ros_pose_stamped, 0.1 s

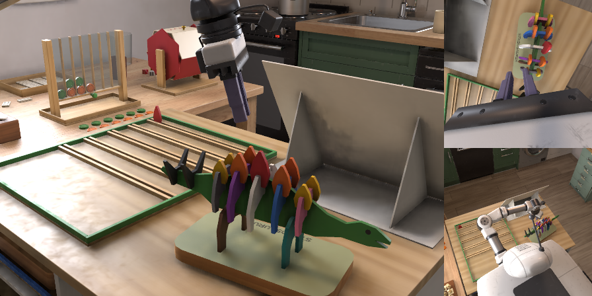R 586 -392 239, 11 -23 -97, -90 -44 0, 21. Base. Camera -56 -838 487, 74 56 -37, 60 -80 0
pose: {position: {x: 0.5863, y: -0.3924, z: 0.2393}, orientation: {x: 0.841, y: -0.525, z: 0.110, w: 0.071}}
gripper: {position: 0.0210}
base: {forward: 0.0000, left: 0.0000, turn_left: 0.000}

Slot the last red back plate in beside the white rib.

pose: {position: {x: 0.6211, y: -0.3435, z: 0.2383}, orientation: {x: 0.899, y: -0.419, z: 0.118, w: 0.057}}
base: {forward: -0.0001, left: -0.0001, turn_left: 0.000}
